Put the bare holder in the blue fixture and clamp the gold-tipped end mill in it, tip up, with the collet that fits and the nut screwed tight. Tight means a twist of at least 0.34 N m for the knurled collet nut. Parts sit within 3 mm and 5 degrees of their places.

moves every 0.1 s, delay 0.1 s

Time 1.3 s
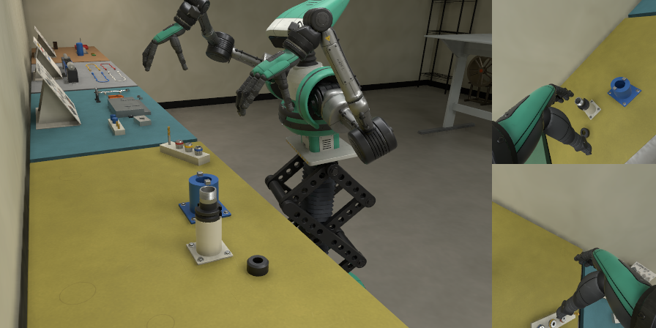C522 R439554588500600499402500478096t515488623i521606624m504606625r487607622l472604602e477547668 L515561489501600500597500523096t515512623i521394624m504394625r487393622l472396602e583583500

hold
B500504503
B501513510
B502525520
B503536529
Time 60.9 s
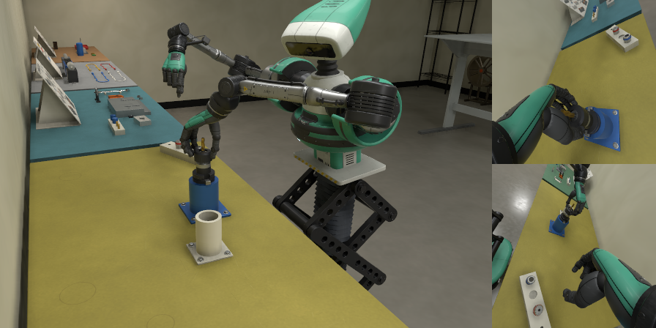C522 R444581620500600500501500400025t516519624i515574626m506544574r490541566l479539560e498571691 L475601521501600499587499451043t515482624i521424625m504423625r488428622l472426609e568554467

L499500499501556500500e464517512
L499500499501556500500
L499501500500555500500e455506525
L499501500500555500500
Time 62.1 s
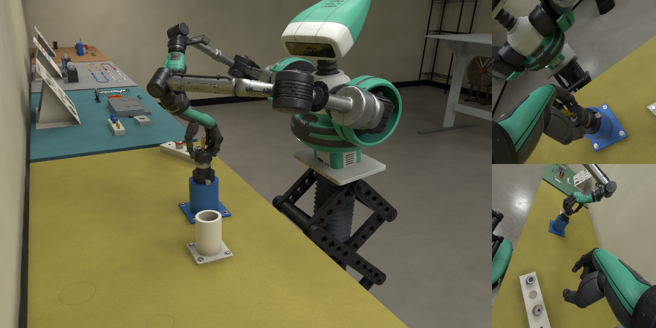C522 R444580620500600500501500400025t516519624i515574626m506544574r490541566l479539560e498571691 L475601519500600499407499462043t515482624i522424625m505424625r488428622l472426609e531550499

L500499500499523500500
hold
hold
hold
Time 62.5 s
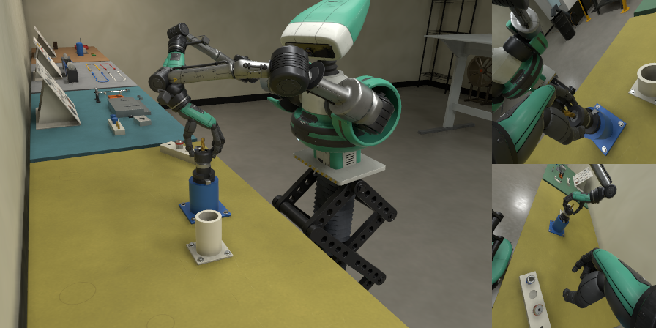C522 R444581620500600500501500400025t516519624i515574626m506544574r490541566l479539560e498571691 L475601519499600498400499496043t515482624i522424625m505423625r488428622l472426609e530543508

L500499501t500492499i499504500m500502500
L500499502501496499500t500499500i500501500m500501500
L500500502501478500500t500501500i500499500m500499500r500499500l500499500e500509488
L501500501500459500500t500502500i500499500m500499500r500498500l500498500e506516471
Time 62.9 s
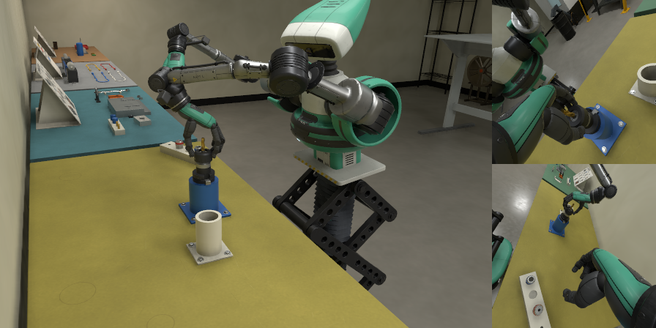C522 R444581620500600500501500400025t516519624i515574626m506544574r490541566l479539560e498571691 L475601519500600498400500494044t515483624i521424625m505423626r488428622l472426609e529543508

L501501499500448500500t500502500i500499500m500497500r500497500l500497500e514521457
L501500498501445500500t501502500i500498500m500497500r500497500l500497500e523516453
L501500498501444500500t500503500i500496500m500497500r500496500l500496500e530514452
Re500499499 L502499500501444500500t500503500r500496500l500496500e535516452
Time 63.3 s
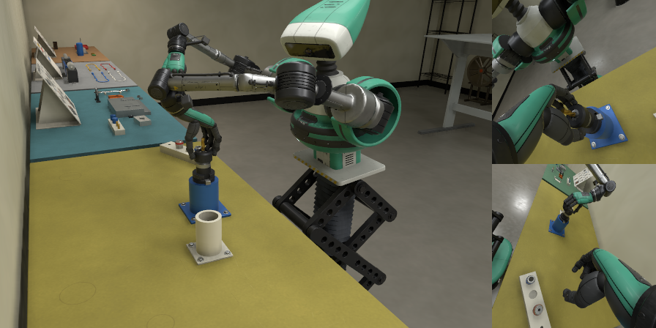C522 R444581620500600500501500400025t516519624i515574626m506544574r490541566l479539560e498571691 L475602520500600498424499435049t515485624i522421625m505420625r488425622l472423609e534550494

Re500500501 L502499500501445500500i500498500r500493500l500495500e540521453
L501499500501445501500l500495500
L500499499501445501500
L500499500500444501500i499500500
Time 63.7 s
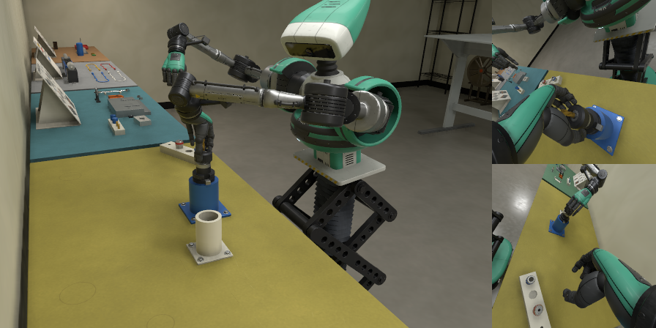C522 R444581620500600500501500400025t516519624i515574626m506544574r490541566l479539560e498571691 L475602520501600499481499402054t515488624i522418625m505419625r488419622l472418609e549556476

L501499500500444501500e544483484
L501499501501445501500
L500499501501448501500e532470500
L500499501501451501500
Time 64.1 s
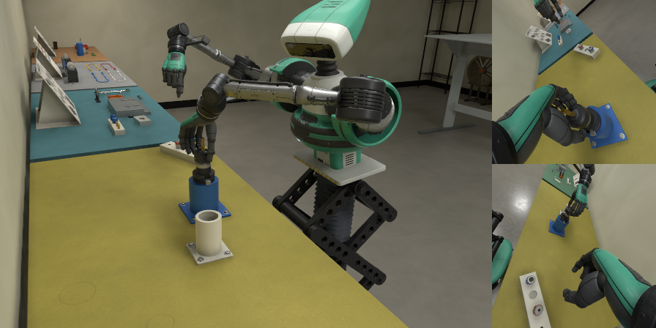C522 R444581620500600500501500400025t516519624i515574626m506544574r490541566l479539560e498571691 L475602520501600499564499423055t515488624i521418625m505419625r488417622l472415609e566550469

L500499501500453501500e514458518
L500499501500454501500
L500500500499453500500e495471521
L500500499499451500500e485489513
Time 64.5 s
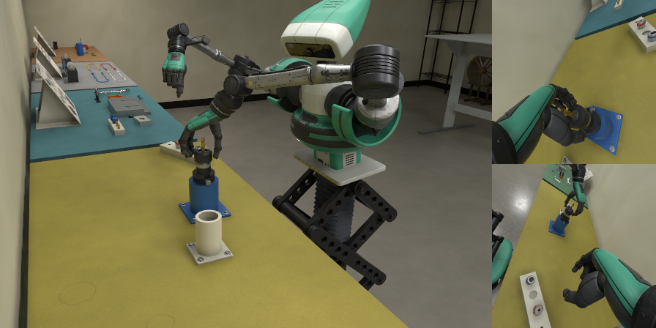C522 R444581620500600500501500400025t516519624i515574626m506544574r490541566l479539560e498571691 L475601520500600501598500479055t515488624i521418625m505419625r488417622l472415609e572534475

L499500499499448500500e475496513
L499499499499446500500e468493521
L499499499499445500500
L499498500499445500500
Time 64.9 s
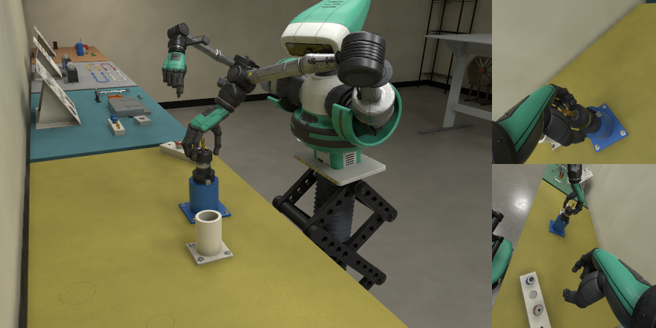C522 R444581620500600500501500400025t516519624i515574626m506544574r490541566l479539560e498571691 L475601520500600501587500549055t515488624i521418625m505419625r488417622l472415609e563531482

L500498500498445500500e463489541
L500499500499445499500
L500499499499445499500e466501537
L500500499499445499500
